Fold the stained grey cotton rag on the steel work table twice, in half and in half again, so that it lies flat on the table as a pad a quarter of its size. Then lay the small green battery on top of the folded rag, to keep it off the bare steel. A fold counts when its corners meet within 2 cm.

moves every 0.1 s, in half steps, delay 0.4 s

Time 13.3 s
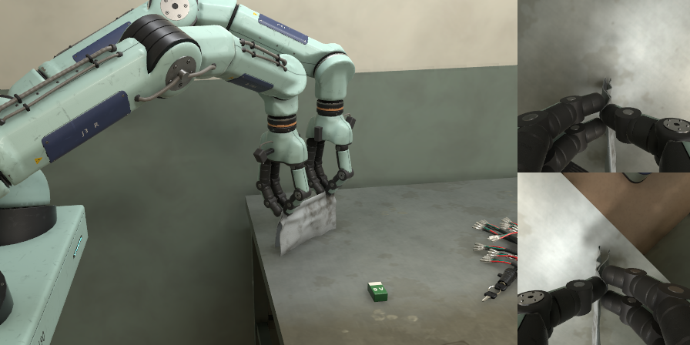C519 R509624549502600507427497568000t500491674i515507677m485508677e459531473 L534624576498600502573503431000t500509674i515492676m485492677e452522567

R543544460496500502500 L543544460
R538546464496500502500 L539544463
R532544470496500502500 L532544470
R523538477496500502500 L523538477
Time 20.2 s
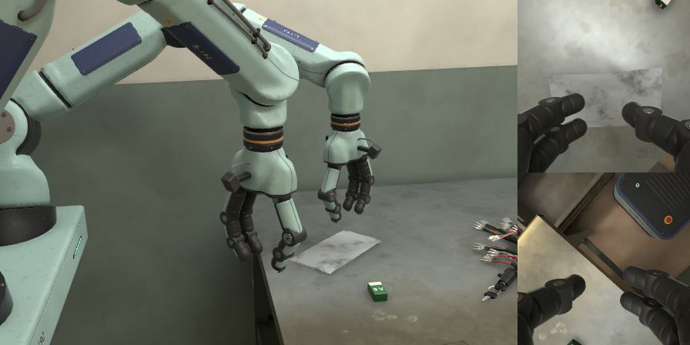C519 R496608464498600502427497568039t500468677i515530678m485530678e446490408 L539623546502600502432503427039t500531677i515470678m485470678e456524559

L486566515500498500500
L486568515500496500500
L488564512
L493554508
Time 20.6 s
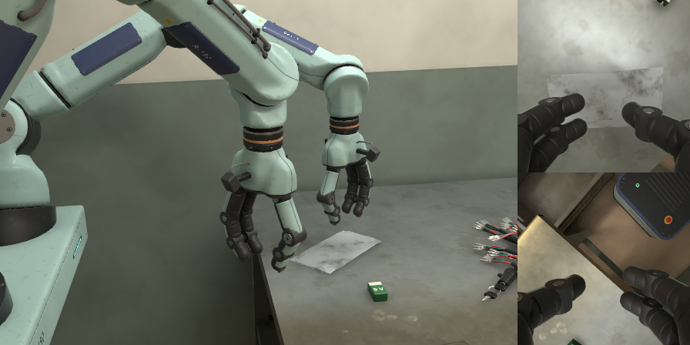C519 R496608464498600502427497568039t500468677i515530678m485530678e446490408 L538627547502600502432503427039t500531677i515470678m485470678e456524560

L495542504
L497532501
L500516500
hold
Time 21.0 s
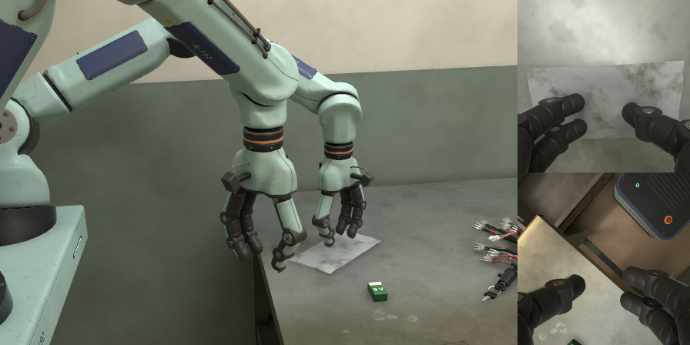C519 R496608464498600502427497568039t500468677i515530678m485530678e446490408 L536640549501600502433502425039t500531677i515470678m485470678e458529563

R500502500
hold
hold
Lt500497501i500504500m500504500
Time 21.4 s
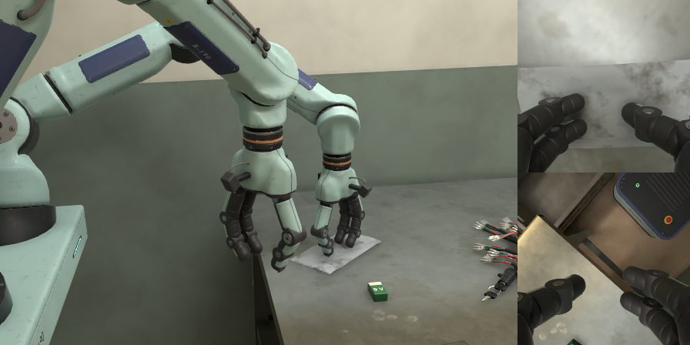C519 R496607464498600502427497568039t500468677i515530678m485530678e446490408 L536645549501600502433502425038t500531676i515470678m485470678e459532563

Lt500494501i500507500m500508500
Lt500491500i500510500m500511500
Lt500490500i500506500m500506500
Lt500495500i500505500m500506500
Lt500496501i500505500m500504500
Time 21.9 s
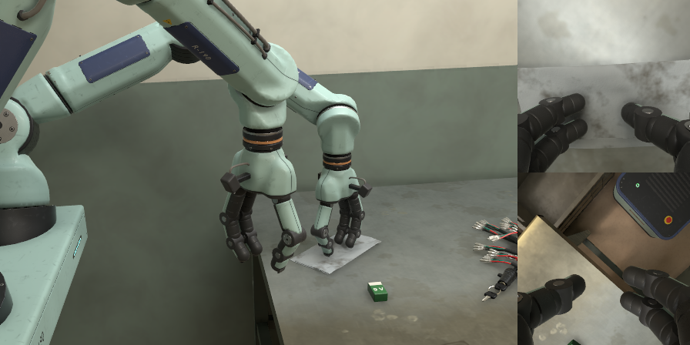C519 R496608464498600502427497568039t500468677i515530678m485530678e446490408 L536645549501600502433502425036t500530677i515472678m485472678e459532564

Lt500498499i500504499m500504499
Lt500494498i500506498m500507498
Lt500492497i500508497m500508497
hold
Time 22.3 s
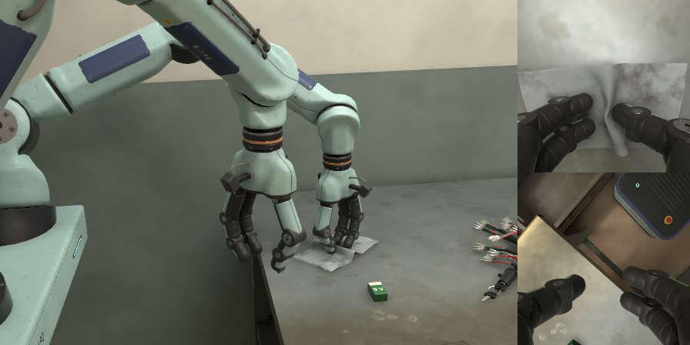C519 R496608464498600502427497568039t500468677i515530678m485530678e446490408 L536645549501600502433502425017t500520676i515480678m485480678e459532564

Li500504499
Lt500500501i500501500m500501500
L500502500t500502501i500499501m500499501
Lt500503502i500498502
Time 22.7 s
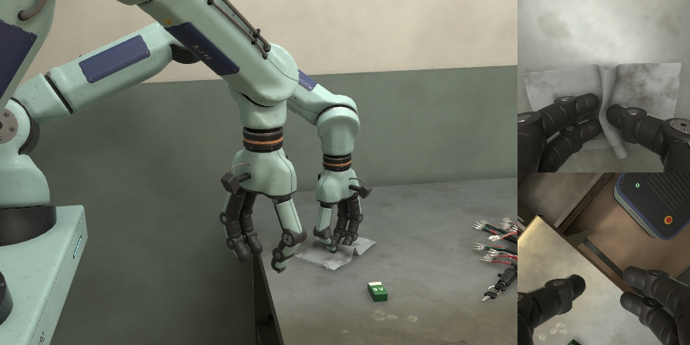C519 R496608464498600502427497568039t500468677i515530678m485530678e446490408 L536646550501600502433502425002t500513674i515487676m485488676e459532564

L500504500
Lt500504502i500498501m500498501
hold
L500506500
Li500498501m500499501
Li500498501
Lt500504502m500499501
Li500498501m500498501
Lt500507502i500494501m500494501
Lt500514502i500487501m500487501
Lt500518502i500484501m500484501
Lt500517502i500486501m500485501
Lt500514501i500489500m500489500
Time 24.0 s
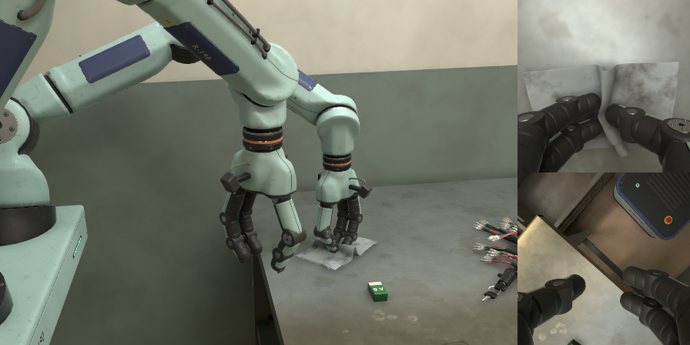C519 R496608464498600502427497568039t500468677i515530678m485530678e446490408 L536645550502600502433503425003t500513675i515487677m485488677e459532563

L497508501t500512501i500492500m500492500
Lt500510502
L498506499500500500500t500506502i500498500m500498500
Lt500498501i500504500m500504500
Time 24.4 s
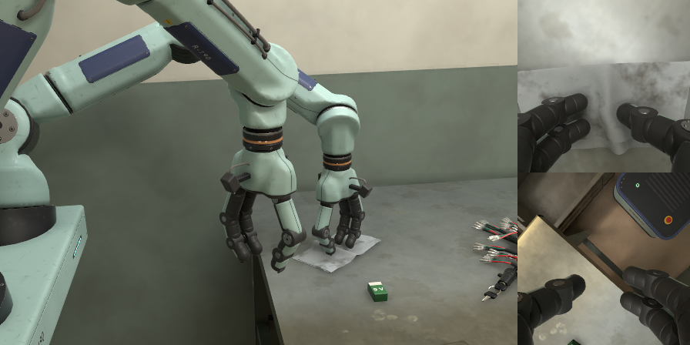C519 R496608464498600502427497568039t500468677i515530678m485530678e446490408 L536645550502600502433503425033t500527675i515472678m485472678e459532563

Lt500492499i500508499m500508499
Lt500490498i500509498m500509498
L499506502t500492498m500507498
Lt500497500i500504500m500504500
L499502502t500501501i500501501m500501501
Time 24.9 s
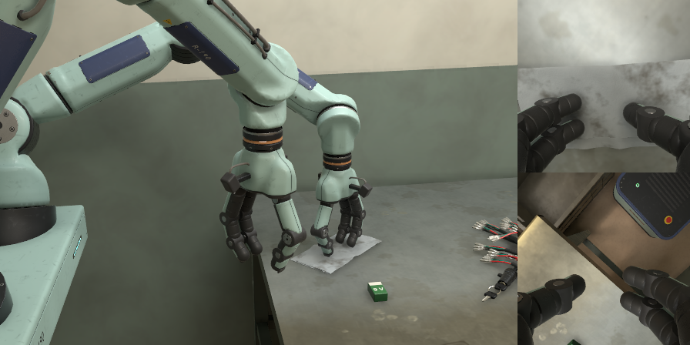C519 R496608464498600502427497568039t500468677i515530678m485530678e446490408 L536645550501600502433502425042t500532676i515468678m485468678e459532564

Lt500502502i500500501m500499501
L500498500
L500486500t500502502i500499501m500499501
L500472500t500502501
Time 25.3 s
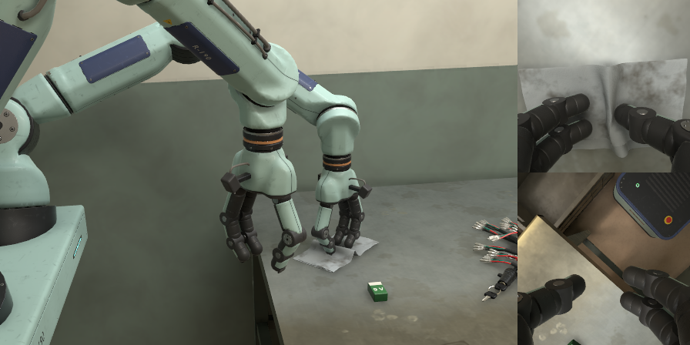C519 R496608464498600502427497568039t500468677i515530678m485530678e446490408 L536646550501600502433502425024t500523674i515476676m485477676e459533564

L500454500t500504501i500497501m500497501
L500444500t500507500i500495500m500494500
L500438500i500495500m500495500
L502434501t500504500e485472502
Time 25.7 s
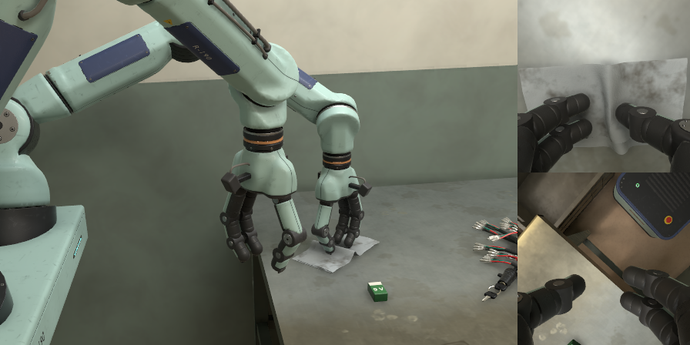C519 R496608464498600502427497568039t500468677i515530678m485530678e446490408 L536644550501600502433502425027t500525676i515476677m485476677e458532564

L500438500
L500450500
L500472500
L500490500
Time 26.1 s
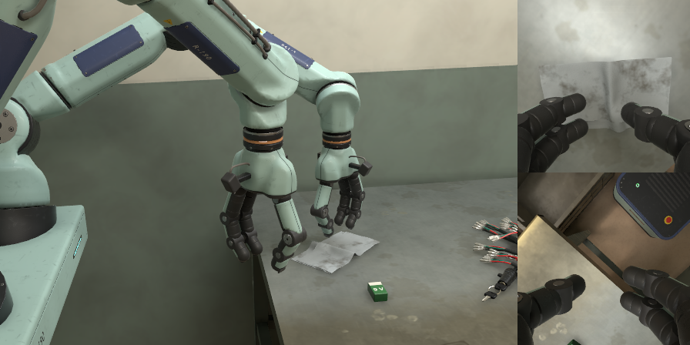C519 R496608464498600502427497568039t500468677i515530678m485530678e446490408 L535632550502600502433503425038t500531676i515471678m485471678e455525563

hold
hold
L502524497
L505550496
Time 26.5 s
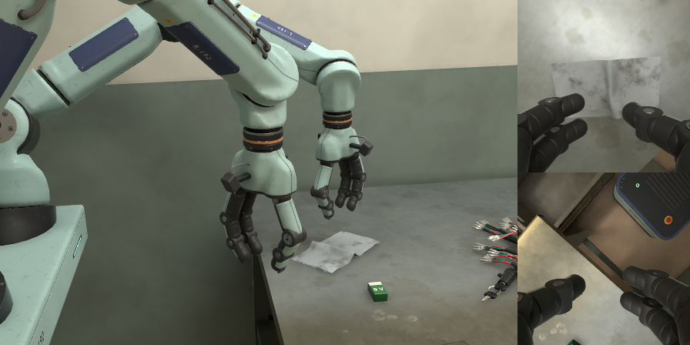C519 R496608464498600502427497568039t500468677i515530678m485530678e446490408 L536623550502600502433503425039t500532676i515470678m485470678e453521563

L507568497500498500500
L508570498
L507564497
L504556498
L501542498
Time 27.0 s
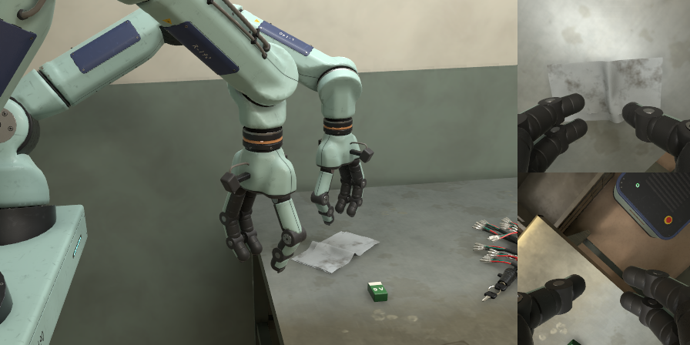C519 R496608464498600502427497568039t500468677i515530678m485530678e446490408 L536628549501600502433502425039t500532676i515470678m485470678e455524563

L500530500
L499516502
hold
hold
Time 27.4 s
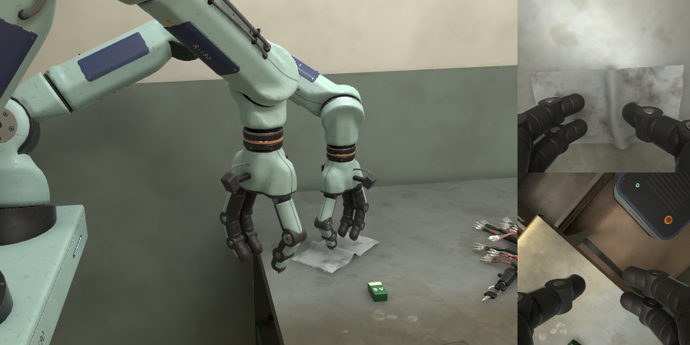C519 R496608464498600502427497568039t500468677i515530678m485530678e446490408 L537642549501600502434502425039t500532676i515470678m485470678e459531562

Lt500500501i500501500m500501500
Lt500496500i500505500m500505500
L500506500t500493500i500508500m500508500
Lt500490500i500511500m500511500
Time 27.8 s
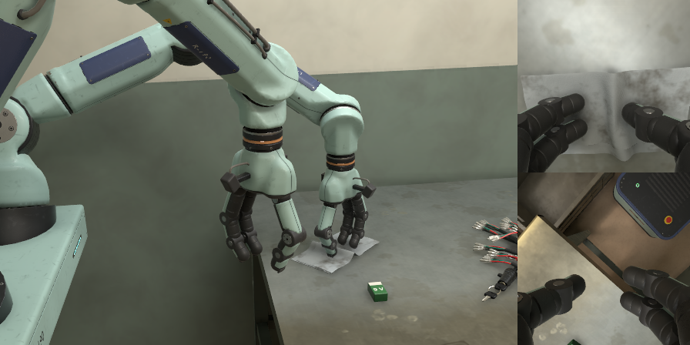C519 R496608464498600502427497568039t500468677i515530678m485530678e446490408 L537645549501600502434502425039t500531676i515470678m485470678e460533562

Lt500496501i500502500m500502500
Lt500497499i500503499m500503499
Lt500494498i500506498m500506498
Lt500492497i500508498m500508498
hold
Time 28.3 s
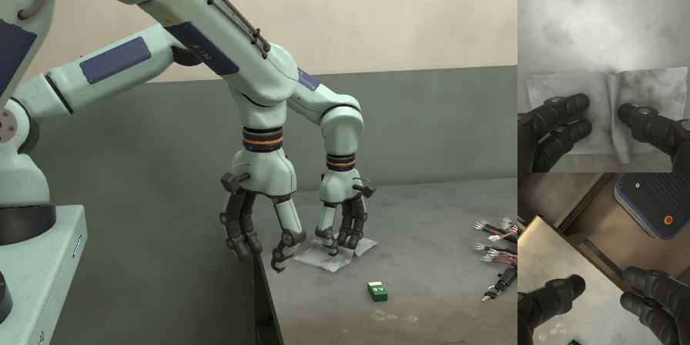C519 R496608464498600502427497568039t500468677i515530678m485530678e446490408 L537645548501600501434502425025t500525676i515477678m485477678e460533562

Lt500496499i500504499m500504499
Lt500497500i500503500m500503500
L500502500
Lt500498500i500502500m500502500
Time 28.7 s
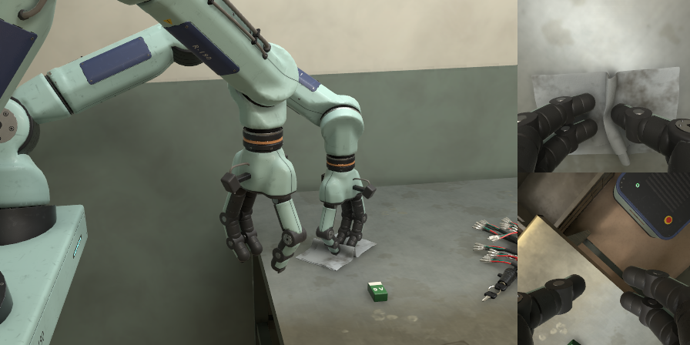C519 R496608464498600502427497568039t500468677i515530678m485530678e446490408 L537646549501600502434502425012t500518674i515483676m485483676e460534562

L500504500t500498500i500503500m500503500
Lt500498500
hold
Lt500500501
Lt500502502i500499501m500499501
Lt500503502i500498501m500498501
Li500498501
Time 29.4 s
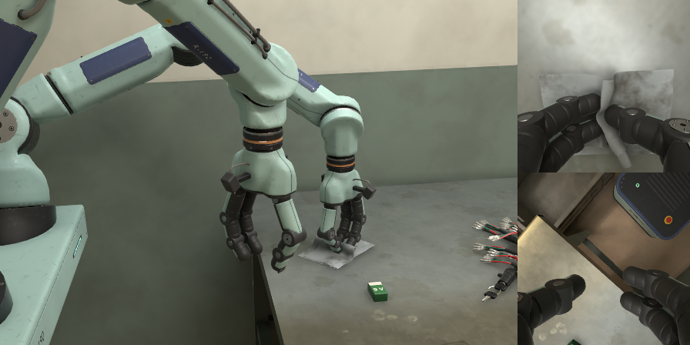C519 R496608464498600502427497568039t500468677i515530678m485530678e446490408 L538646549502600502434503425000t500511673i515490676m485490676e460534562

Lt500501501i500500501m500500501
Lt500497499i500503499m500503499
L498498499t500496499i500504499m500504499
L498482496m500504499
L499462495i500503499e491482504
L500444493t500496499i500503499m500503499
L501440491500496500500m500503499
L502438485500492500500
L500450484499484502500i500504499m500504499
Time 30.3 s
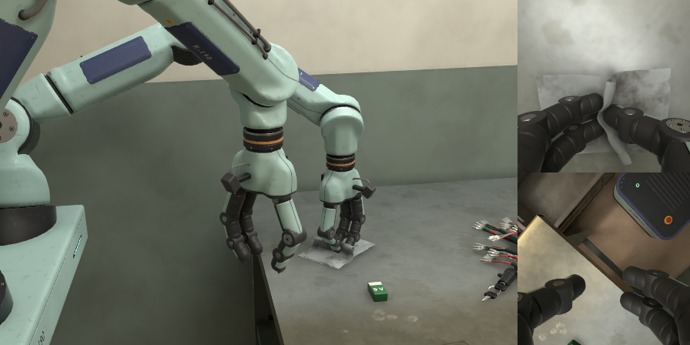C519 R496608464498600502427497568039t500468677i515530678m485530678e446490408 L537645548502600502434502425000t500510674i515491676m485491676e459533562

L500466484499474502500
L499478486500466500500
L499482486500462500500
L499482486500462500500t500495499i500504499
